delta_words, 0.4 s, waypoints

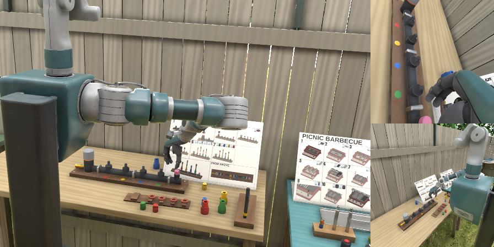R -18 622 1415, 7 100 2, -68 3 73, 34, tips 15 22 125, 24 71 126, 6 71 126, -10 40 66, -21 39 60. Base. Camera 745, 2 30 95, 100 -5 0

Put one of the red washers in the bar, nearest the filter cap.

R left 40 down 9 near 49 tipnear 2 ccw 29 tipleft 2t501499500i500500500m500500500r500500500l500500499 B500500500
